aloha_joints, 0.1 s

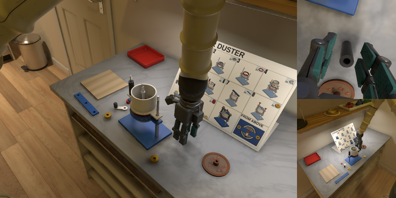R joints 139 41 -22 114 -48 -17 -56, 513 -594 49, 0 0 -100, 86 -51 0, 44. Torso joints 774. Base. Camera -46 -654 680, 72 25 -65, 33 -94 0
[2.435, 0.715, -0.381, 1.994, -0.842, -0.304, -0.983, 0.39, 0.774, 0.000, 0.000, 0.000]

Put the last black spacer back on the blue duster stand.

[2.437, 0.717, -0.382, 1.992, -0.842, -0.307, -0.985, 0.08, 0.774, 0.000, 0.000, 0.000]
